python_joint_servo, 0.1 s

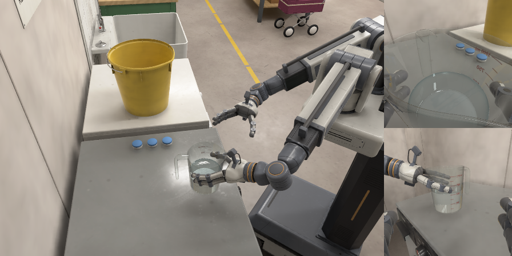R joints -49 66 78 109 -48 -30, 332 417 130, -6 100 -6, 100 6 0, 126, tips 0 -75 145, 12 74 146, -12 74 147. L joints 86 72 46 73 -75 -15, 312 633 118, 93 9 -35, 9 -100 -1, 105, tips 0 64 147, 12 -59 147, -12 -58 147. Torso joints 692. Camera -50 1234 867, 44 -63 -64, -82 -58 1
right.servo_j([-0.857, 1.144, 0.078, 1.905, -0.835, -0.531])
right.gripper.move(0.126)
right.move_thumb(0.000, -0.075, 0.145)
right.move_index(0.012, 0.074, 0.146)
right.move_middle(-0.012, 0.074, 0.147)
left.servo_j([1.494, 1.251, 0.046, 1.272, -1.306, -0.258])
left.gripper.move(0.105)
left.move_thumb(0.000, 0.064, 0.147)
left.move_index(0.012, -0.059, 0.147)
left.move_middle(-0.012, -0.058, 0.147)
torso.move(0.692)

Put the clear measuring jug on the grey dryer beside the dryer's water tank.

right.servo_j([-0.857, 1.143, 0.078, 1.906, -0.835, -0.531])
right.move_index(0.012, 0.074, 0.147)
left.servo_j([1.525, 1.277, 0.066, 1.256, -1.350, -0.244])
left.gripper.move(0.090)
left.move_thumb(0.000, 0.032, 0.151)
left.move_index(0.012, -0.025, 0.146)
left.move_middle(-0.012, -0.024, 0.146)
